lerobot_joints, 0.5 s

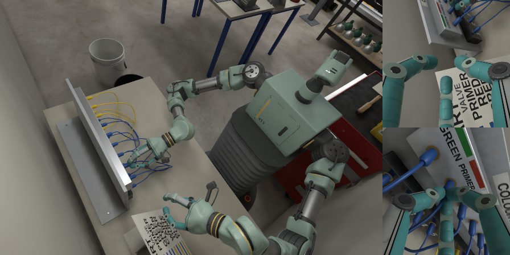R joints 48 35 -56 116 23 -89 148, 648 -175 190, 95 -1 -31, 16 -85 50, 3, tips 0 -10 147, 7 5 146, -8 5 147. L joints 72 28 -41 87 111 -87 64, 631 51 328, 34 -76 -56, -88 -5 -47, 26, tips 0 21 147, 18 -11 147, -19 -10 147. Torso joints 361. Base. Camera 789 150 1018, -44 -35 -83, -81 55 20
{"right_j1.pos": 48.1, "right_j2.pos": 35.1, "right_j3.pos": -56.1, "right_j4.pos": 115.9, "right_j5.pos": 23.0, "right_j6.pos": -88.8, "right_j7.pos": 148.1, "right_grip.pos": 2, "right_thumb_x.pos": 0.0, "right_thumb_y.pos": -10.2, "right_thumb_z.pos": 147.0, "right_index_x.pos": 7.2, "right_index_y.pos": 4.7, "right_index_z.pos": 146.0, "right_middle_x.pos": -8.3, "right_middle_y.pos": 5.0, "right_middle_z.pos": 147.4, "left_j1.pos": 72.0, "left_j2.pos": 28.0, "left_j3.pos": -41.5, "left_j4.pos": 87.0, "left_j5.pos": 111.4, "left_j6.pos": -87.3, "left_j7.pos": 63.7, "left_grip.pos": 18, "left_thumb_x.pos": 0.0, "left_thumb_y.pos": 20.9, "left_thumb_z.pos": 146.6, "left_index_x.pos": 17.9, "left_index_y.pos": -10.7, "left_index_z.pos": 146.8, "left_middle_x.pos": -18.5, "left_middle_y.pos": -10.4, "left_middle_z.pos": 146.6, "t1.pos": 360.7, "forward.pos": 0.0, "left.pos": 0.0, "turn_left.pos": 0.0}

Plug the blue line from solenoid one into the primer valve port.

{"right_j1.pos": 48.3, "right_j2.pos": 39.5, "right_j3.pos": -51.3, "right_j4.pos": 128.9, "right_j5.pos": 38.5, "right_j6.pos": -98.7, "right_j7.pos": 149.0, "right_grip.pos": 34, "right_thumb_x.pos": 0.0, "right_thumb_y.pos": -32.3, "right_thumb_z.pos": 146.7, "right_index_x.pos": 27.5, "right_index_y.pos": 15.8, "right_index_z.pos": 146.7, "right_middle_x.pos": -27.9, "right_middle_y.pos": 16.3, "right_middle_z.pos": 147.0, "left_j1.pos": 72.0, "left_j2.pos": 28.0, "left_j3.pos": -41.5, "left_j4.pos": 87.2, "left_j5.pos": 111.4, "left_j6.pos": -87.3, "left_j7.pos": 63.7, "left_grip.pos": 18, "left_thumb_x.pos": 0.0, "left_thumb_y.pos": 20.9, "left_thumb_z.pos": 146.7, "left_index_x.pos": 18.4, "left_index_y.pos": -10.6, "left_index_z.pos": 147.1, "left_middle_x.pos": -19.1, "left_middle_y.pos": -11.1, "left_middle_z.pos": 147.3, "t1.pos": 361.2, "forward.pos": -0.2, "left.pos": 0.1, "turn_left.pos": 0.0}
